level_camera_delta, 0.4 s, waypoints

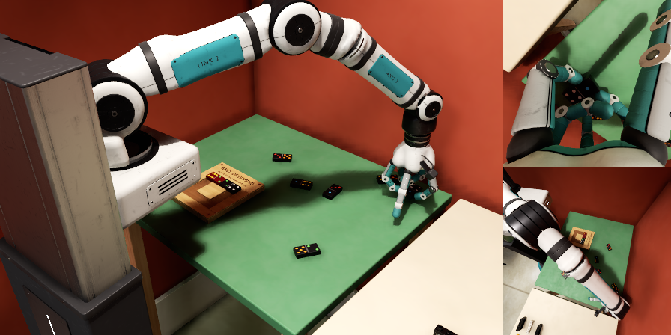R 374 754 1054, 0 100 0, -69 0 73, 28, tips 0 -26 138, 113 -36 129, 12 16 133, -12 16 132, 20 7 93. Base. Camera 1535, -2 53 85, 100 3 0

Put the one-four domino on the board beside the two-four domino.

R447497487500500500485t500502498i499500501m499498499r501498499l500500500 B500500500
